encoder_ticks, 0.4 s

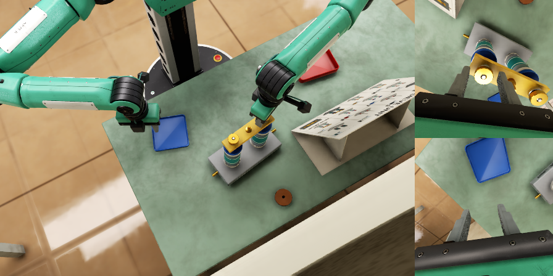R joints 75 74 -76 129 -94 92 87, 429 -337 240, -1 0 -100, 52 85 0, 47. L joints 87 14 -87 89 -93 92 -84, 583 -22 250, -1 0 -100, 37 -93 -1, 48. Torso joints 652. Base. Camera 875 -342 1155, -33 15 -93, 51 86 -5
2896,2885,1178,3519,980,3092,3032,47,3033,2211,1057,3058,991,3098,1090,48,652,0,0,2048

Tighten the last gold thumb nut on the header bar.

2896,2885,1178,3519,980,3092,3033,47,3066,2217,1081,3067,1023,3130,1095,48,652,0,0,2048
